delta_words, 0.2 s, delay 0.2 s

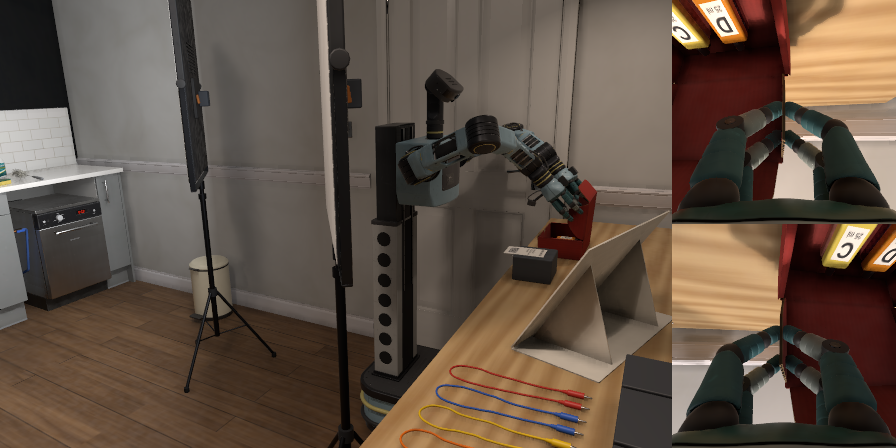R 760 416 1617, 61 74 -28, 42 0 91, 0, tips 19 -8 130, 19 4 130, -19 7 129, -19 -6 129. L 872 415 1794, 51 73 -45, 65 0 76, 0, tips 18 5 130, 19 -7 130, -19 -7 131, -19 5 130. Base. Camera 1392, -1 25 97, 100 4 0

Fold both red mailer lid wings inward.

R left 2 down 1 near 11 tipaway 1 ccw 17t500525485i500465472m500469477r500531477 L right 8 away 7 tipnear 1 cw 18 tipleft 1t500476485i500535473m500538470r500466472 B500500500
